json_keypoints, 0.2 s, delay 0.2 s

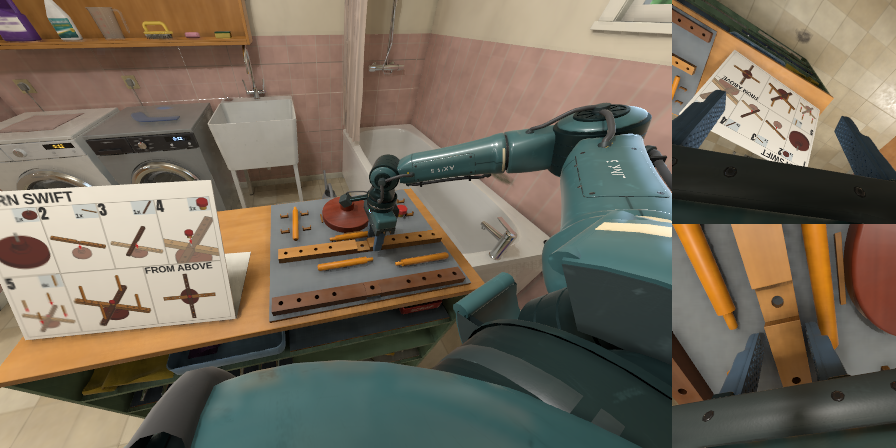R 416 -338 39, 0 0 -100, 94 -33 0, 43. L 354 220 491, 0 0 -100, 0 100 0, 110. Base. Head -29 43. Camera 101 -40 496, 63 -36 -69, -49 -87 0
{"right": {"points": [416.8, -338.6, 158.8, 386.9, -328.0, 38.9, 446.1, -348.8, 38.7]}, "left": {"points": [353.5, 220.5, 611.2, 353.6, 285.5, 491.2, 353.8, 155.5, 491.2]}, "base": [0.0, 0.0, 0.000], "head": [-0.511, 0.757]}

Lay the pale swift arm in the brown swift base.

{"right": {"points": [415.9, -338.2, 147.8, 386.4, -327.7, 27.8, 445.5, -348.6, 27.8]}, "left": {"points": [353.6, 220.5, 611.2, 353.6, 285.5, 491.2, 353.8, 155.5, 491.2]}, "base": [-0.2, 0.0, 0.000]}
